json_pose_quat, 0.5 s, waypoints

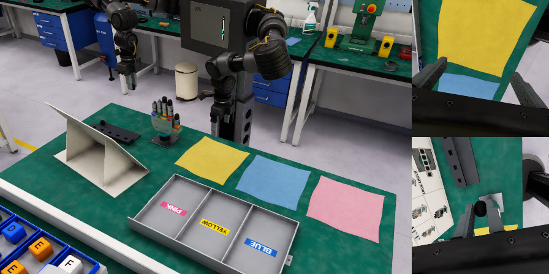R 444 -192 272, 0 0 -100, -98 -18 0, 21. L 351 237 182, 0 0 -100, -98 -18 0, 110. Base. Camera 1250 853 924, -64 -49 -59, -62 79 1
{"right": {"position": [0.444, -0.192, 0.272], "rotation": [0.001, 0.767, -0.642, 0.001], "gripper": 0.021}, "left": {"position": [0.351, 0.237, 0.182], "rotation": [0.002, 0.767, -0.642, 0.001], "gripper": 0.110}, "base": [0.000, 0.000, 0.000]}

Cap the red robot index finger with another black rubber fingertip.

{"right": {"position": [0.408, -0.102, 0.273], "rotation": [0.001, 0.767, -0.642, -0.001], "gripper": 0.014}}
